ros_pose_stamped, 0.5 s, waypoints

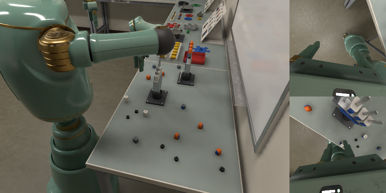R 403 -5 187, 0 1 -100, 16 -99 -1, 36. L 293 438 304, 0 0 -100, 0 -100 0, 110. Base. Camera 46 -850 711, 33 72 -61, 91 -42 0
right_pose: {position: {x: 0.4025, y: -0.0049, z: 0.1872}, orientation: {x: -0.997, y: -0.078, z: 0.000, w: 0.003}}
right_gripper: {position: 0.0356}
left_pose: {position: {x: 0.2926, y: 0.4377, z: 0.3040}, orientation: {x: 1.000, y: -0.001, z: -0.002, w: 0.000}}
left_gripper: {position: 0.1100}
base: {forward: 0.0000, left: 0.0000, turn_left: 0.000}

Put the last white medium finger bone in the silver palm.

right_pose: {position: {x: 0.3297, y: -0.0164, z: 0.1166}, orientation: {x: -0.978, y: 0.209, z: 0.001, w: 0.004}}
left_pose: {position: {x: 0.2924, y: 0.4375, z: 0.3041}, orientation: {x: 1.000, y: -0.001, z: -0.001, w: 0.000}}
base: {forward: 0.0000, left: 0.0000, turn_left: 0.001}
